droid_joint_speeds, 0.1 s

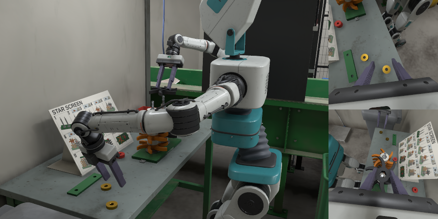R joints 113 53 -92 110 125 -69 -29, 416 -85 306, 4 57 -82, 100 -6 0, 49. L joints 74 81 -81 78 114 -91 -110, 381 472 92, -12 -43 -90, -97 26 0, 64. Torso joints 337. Base. Camera -137 1348 630, 34 -90 -27, -93 -36 1

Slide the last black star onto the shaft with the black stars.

[0.00, 0.00, 0.00, -0.01, 0.00, 0.00, -0.01, 0.70, -0.20, -0.06, -0.07, -0.29, 0.00, 0.17, -0.31, 0.50, 0.000, 0.000, 0.000, 0.00]
